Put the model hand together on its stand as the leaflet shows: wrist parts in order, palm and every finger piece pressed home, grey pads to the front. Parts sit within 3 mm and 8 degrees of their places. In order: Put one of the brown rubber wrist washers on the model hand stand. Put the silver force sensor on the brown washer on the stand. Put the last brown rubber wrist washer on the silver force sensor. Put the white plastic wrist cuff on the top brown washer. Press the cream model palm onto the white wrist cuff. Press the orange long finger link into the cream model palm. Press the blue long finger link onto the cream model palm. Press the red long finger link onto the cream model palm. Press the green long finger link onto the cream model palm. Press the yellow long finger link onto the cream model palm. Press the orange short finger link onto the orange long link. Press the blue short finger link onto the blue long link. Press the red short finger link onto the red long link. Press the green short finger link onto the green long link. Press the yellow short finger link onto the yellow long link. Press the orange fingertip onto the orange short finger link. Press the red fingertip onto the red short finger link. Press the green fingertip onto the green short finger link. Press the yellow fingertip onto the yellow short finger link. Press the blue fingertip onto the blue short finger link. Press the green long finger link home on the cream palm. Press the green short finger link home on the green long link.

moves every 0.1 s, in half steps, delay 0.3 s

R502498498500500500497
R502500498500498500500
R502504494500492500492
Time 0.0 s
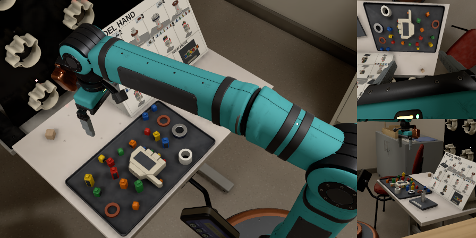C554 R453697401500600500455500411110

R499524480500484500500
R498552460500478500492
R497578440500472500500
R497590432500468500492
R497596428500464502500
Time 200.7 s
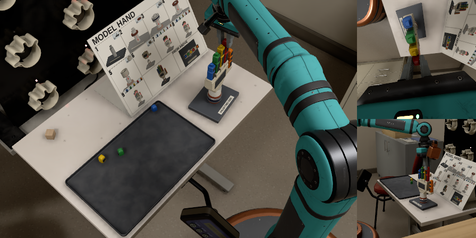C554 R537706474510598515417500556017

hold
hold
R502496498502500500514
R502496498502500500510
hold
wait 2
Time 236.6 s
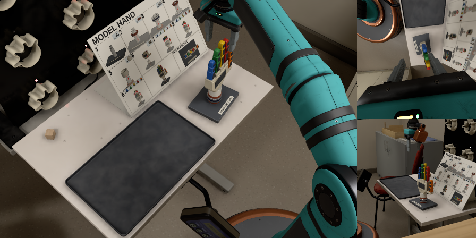C554 R529681448500600500417500556060

hold
R502480500502500500503
R500470508504500498488
R499492534508500496500
R499534564510500494482
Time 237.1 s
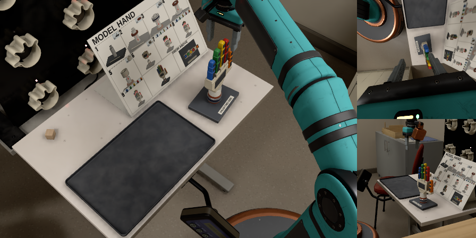C554 R530679446501600500417501556062

R499578578512500491500
R501606572514500491492
R502620550516500491500
R501626532514500491500
R501618516512500493500
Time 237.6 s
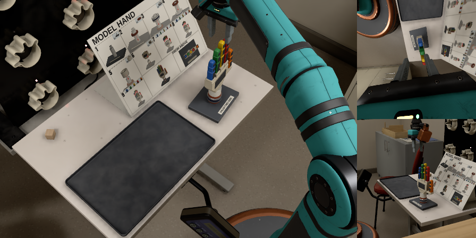C554 R529685457505600506417501556031

R500604506508500496500
R500576500
R502550498502500500503
R502528498502500500500
R500514498502500500496
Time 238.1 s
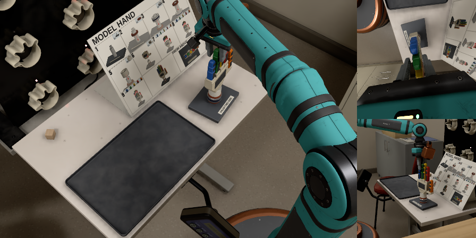C554 R529711463510599513417501556031

R500506498
hold
hold
R500498498500500500482
hold
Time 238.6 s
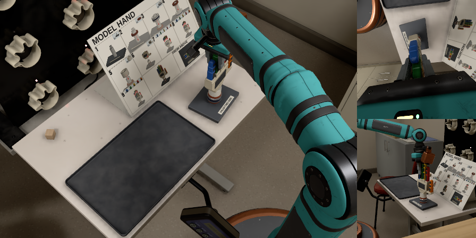C554 R529716463510598514417500556029

hold
hold
hold
R502500498
R500502498
R500504498
hold
R500502498
R500500498
R502498498
R502496498
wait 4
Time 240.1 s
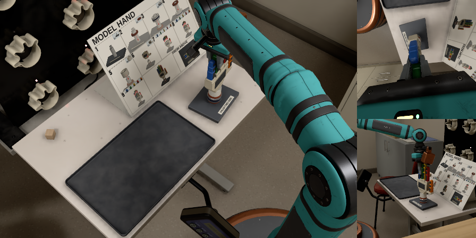C554 R529717463510598514417500556019

hold
hold
R502494498500500500515
R502494498500500500510
hold
R500498498
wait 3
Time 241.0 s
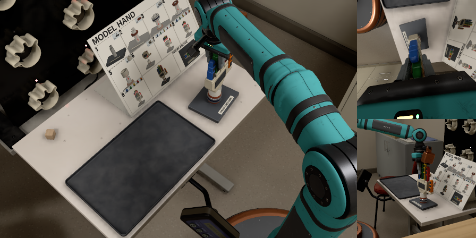C554 R529716463510598514417500556029

hold
hold
R500498496
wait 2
R502498498
hold
R502496498
R500482498
R500462498500500500509
R500426496
R502398494500500500519
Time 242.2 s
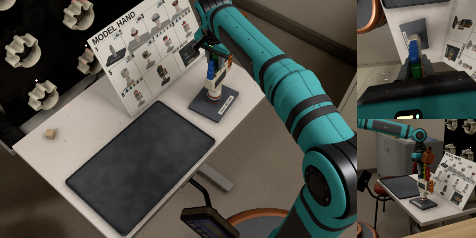C554 R529716463510598514417500556029

R503376488
R507372480500500500509
R514380457
R519398437500500500503
R519424435
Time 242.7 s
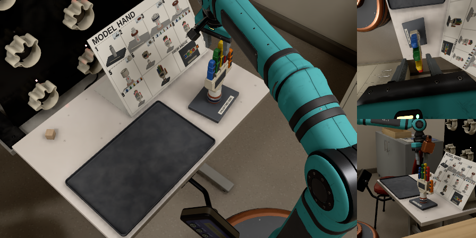C554 R529698463510598514417500556057

R516448449
R509474474
R503488488
hold
hold
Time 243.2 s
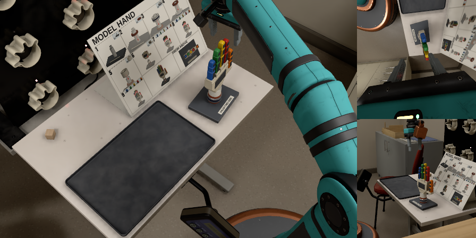C554 R533680452510598514417500556060

hold
hold
hold
hold
hold
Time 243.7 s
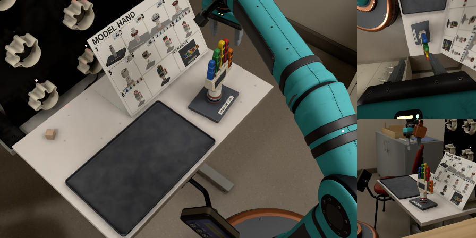C554 R533679451510598514417500556060

hold
hold
hold
